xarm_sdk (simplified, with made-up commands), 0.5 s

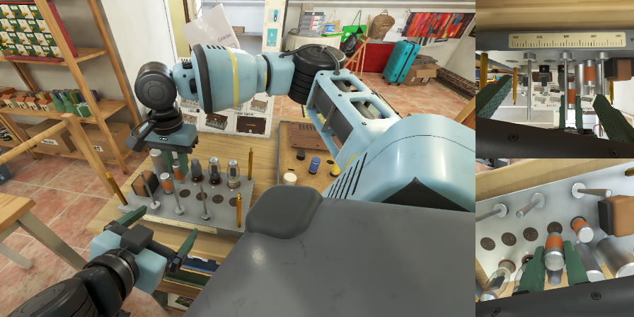R 497 -284 976, 0 0 -100, 92 39 0, 24. L 411 -170 955, 33 -83 -45, 94 26 20, 110. Base. Head -55 40. Camera 165 -70 1316, 44 -63 -64, -82 -57 0
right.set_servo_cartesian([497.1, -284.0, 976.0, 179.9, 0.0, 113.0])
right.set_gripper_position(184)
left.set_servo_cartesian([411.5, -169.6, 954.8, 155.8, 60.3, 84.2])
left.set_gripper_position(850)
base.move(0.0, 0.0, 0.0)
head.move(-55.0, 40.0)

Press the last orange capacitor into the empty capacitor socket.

right.set_servo_cartesian([497.5, -283.9, 951.0, 179.9, 0.0, 112.9])
right.set_gripper_position(138)
left.set_servo_cartesian([411.3, -169.6, 954.5, 155.8, 60.2, 84.2])
base.move(0.1, 0.0, 0.0)
